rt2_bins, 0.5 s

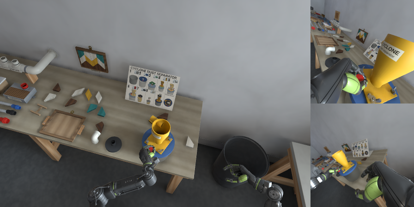R 387 -379 302, 1 89 -47, 100 -1 1, 24, tips 15 20 125, 15 74 126, 6 43 74, -10 40 66, -21 39 60. L 578 18 196, 70 -50 -50, -61 -79 -6, 0, tips 18 -37 122, 18 -50 124, 7 -46 60, -10 -43 56, -22 -42 51. Base. Camera 81 88 1314, 60 -7 -80, -1 -100 7

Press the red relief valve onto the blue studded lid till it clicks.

0 128 128 128 128 128 128 193 128 128 128 128 128 128 128 128 128 128 128 128 128 128 128 131 129 123 128 128 128 255 128 128 128 128 128 128 128 128 128 128 128 128 128 128 128 128 128 128
